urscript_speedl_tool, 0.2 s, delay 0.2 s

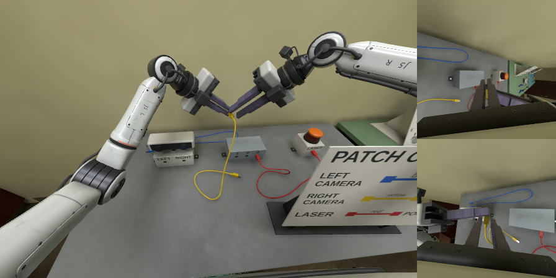R 96 280 404, -61 76 22, 78 62 3, 26. L 70 297 434, 71 65 27, 61 -76 21, 7. Base. Head -4 46. Camera 555, 0 72 70, 100 0 0

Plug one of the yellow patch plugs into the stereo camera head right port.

speedl(in_tool([-0.006, -0.001, 0.015, 0.00, 0.00, 0.00]), a=5) # right
rq_move(203) # right
speedl(in_tool([0.000, 0.000, 0.000, 0.00, 0.00, 0.00]), a=5) # left
rq_move(255) # left
set_base([0.000, 0.000, 0.00])
set_head([0.00, 0.00])
